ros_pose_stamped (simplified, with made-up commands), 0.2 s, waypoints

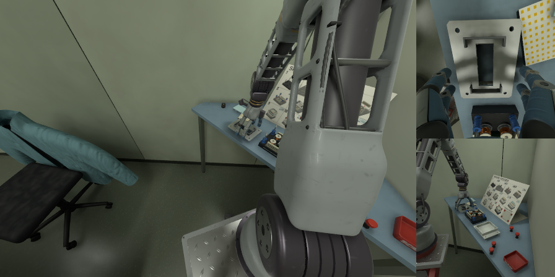R 757 -203 31, 0 0 -100, 41 -91 0, 123, tips 18 -70 147, 18 69 147, -18 69 147, -18 -69 147. Base. Camera 307 166 527, 66 -21 -73, -30 -95 0
pose: {position: {x: 0.7567, y: -0.2028, z: 0.0314}, orientation: {x: -0.978, y: -0.209, z: 0.002, w: 0.000}}
gripper: {position: 0.1233}
thumb: {thumb_x: 0.0183, thumb_y: -0.0698, thumb_z: 0.1468}
index: {index_x: 0.0184, index_y: 0.0695, index_z: 0.1467}
middle: {middle_x: -0.0184, middle_y: 0.0693, middle_z: 0.1467}
ring: {ring_x: -0.0184, ring_y: -0.0692, ring_z: 0.1469}
base: {forward: 0.0000, left: 0.0000, turn_left: 0.000}

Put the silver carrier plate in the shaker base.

pose: {position: {x: 0.7579, y: -0.2021, z: 0.0205}, orientation: {x: -0.978, y: -0.209, z: 0.002, w: 0.000}}
gripper: {position: 0.1228}
thumb: {thumb_x: 0.0183, thumb_y: -0.0692, thumb_z: 0.1469}
index: {index_x: 0.0184, index_y: 0.0694, index_z: 0.1468}
middle: {middle_x: -0.0184, middle_y: 0.0692, middle_z: 0.1468}
ring: {ring_x: -0.0184, ring_y: -0.0691, ring_z: 0.1470}
